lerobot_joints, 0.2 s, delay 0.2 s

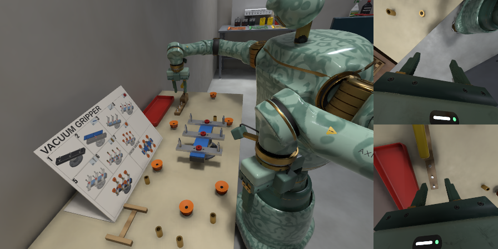R joints 91 73 -76 108 -137 127 100, 439 -406 125, -6 -8 -100, -94 34 3, 43. L joints 117 82 -92 129 145 -124 13, 361 356 182, 0 -1 -100, -98 -22 0, 74. Torso joints 285. Base. Camera 545 597 566, -10 -83 -55, -98 17 -7
{"right_j1.pos": 91.0, "right_j2.pos": 72.6, "right_j3.pos": -76.3, "right_j4.pos": 108.2, "right_j5.pos": -137.3, "right_j6.pos": 126.5, "right_j7.pos": 100.3, "right_grip.pos": 39, "left_j1.pos": 116.9, "left_j2.pos": 82.1, "left_j3.pos": -92.1, "left_j4.pos": 128.6, "left_j5.pos": 144.8, "left_j6.pos": -124.0, "left_j7.pos": 13.2, "left_grip.pos": 68, "t1.pos": 284.8, "forward.pos": 0.0, "left.pos": 0.0, "turn_left.pos": 0.0}

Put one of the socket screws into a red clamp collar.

{"right_j1.pos": 87.9, "right_j2.pos": 74.6, "right_j3.pos": -76.2, "right_j4.pos": 106.0, "right_j5.pos": -138.6, "right_j6.pos": 122.4, "right_j7.pos": 103.5, "right_grip.pos": 39, "left_j1.pos": 116.9, "left_j2.pos": 82.1, "left_j3.pos": -92.1, "left_j4.pos": 128.6, "left_j5.pos": 144.8, "left_j6.pos": -124.0, "left_j7.pos": 13.2, "left_grip.pos": 68, "t1.pos": 284.8, "forward.pos": 0.1, "left.pos": -0.1, "turn_left.pos": 0.0}
